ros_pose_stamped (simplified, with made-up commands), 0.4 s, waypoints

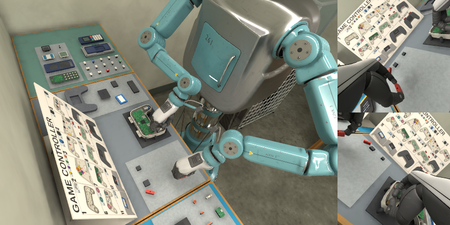R 346 52 30, 0 0 -100, 100 -1 0, 0, tips 17 36 106, 18 58 108, 6 43 74. L 382 266 51, 0 0 -100, -97 26 0, 14, tips 16 -26 124, 15 -67 125, 6 -44 66. Base. Camera 687 462 756, -44 -49 -76, -84 52 15
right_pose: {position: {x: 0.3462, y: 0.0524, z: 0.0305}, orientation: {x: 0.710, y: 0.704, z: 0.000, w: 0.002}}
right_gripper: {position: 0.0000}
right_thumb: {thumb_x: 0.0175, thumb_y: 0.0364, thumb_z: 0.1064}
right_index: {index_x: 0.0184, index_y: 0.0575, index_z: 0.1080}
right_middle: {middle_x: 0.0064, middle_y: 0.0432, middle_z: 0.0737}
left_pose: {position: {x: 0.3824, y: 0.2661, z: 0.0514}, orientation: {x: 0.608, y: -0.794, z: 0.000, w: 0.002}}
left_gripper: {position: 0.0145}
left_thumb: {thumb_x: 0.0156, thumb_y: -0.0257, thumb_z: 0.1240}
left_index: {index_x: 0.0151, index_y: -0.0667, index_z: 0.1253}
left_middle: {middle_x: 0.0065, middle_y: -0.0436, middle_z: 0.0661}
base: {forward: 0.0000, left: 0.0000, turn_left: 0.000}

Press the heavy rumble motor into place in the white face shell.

right_pose: {position: {x: 0.3463, y: 0.0524, z: 0.0253}, orientation: {x: 0.710, y: 0.705, z: 0.000, w: 0.001}}
right_thumb: {thumb_x: 0.0175, thumb_y: 0.0360, thumb_z: 0.1058}
right_index: {index_x: 0.0180, index_y: 0.0582, index_z: 0.1081}
right_middle: {middle_x: 0.0063, middle_y: 0.0432, middle_z: 0.0735}
left_pose: {position: {x: 0.3825, y: 0.2662, z: 0.0513}, orientation: {x: 0.608, y: -0.794, z: -0.001, w: 0.002}}
left_gripper: {position: 0.0000}
left_thumb: {thumb_x: 0.0157, thumb_y: -0.0304, thumb_z: 0.1231}
left_index: {index_x: 0.0161, index_y: -0.0629, index_z: 0.1245}
left_middle: {middle_x: 0.0064, middle_y: -0.0436, middle_z: 0.0660}
base: {forward: -0.0002, left: 0.0002, turn_left: 0.000}
